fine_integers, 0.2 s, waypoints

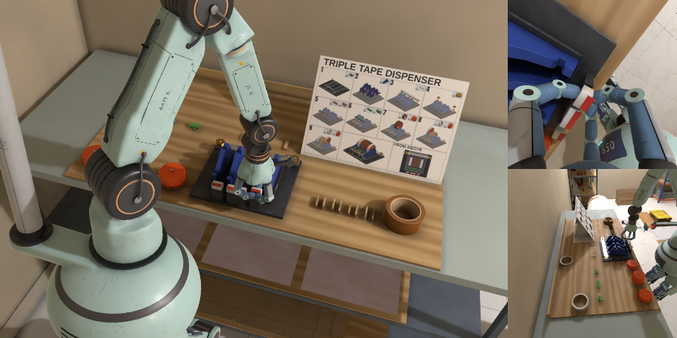R 249 -195 71, 0 0 -100, -100 -4 0, 10, tips 0 -28 132, 6 1 131, -5 1 131. Base. Camera -612 -445 1035, 69 21 -69, 32 -95 3
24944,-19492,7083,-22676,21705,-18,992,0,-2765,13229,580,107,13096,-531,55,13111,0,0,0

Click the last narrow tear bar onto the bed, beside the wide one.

25004,-19571,7683,-22675,21709,-7,0,0,-2424,13041,-224,-96,12584,269,-145,12512,0,3,0
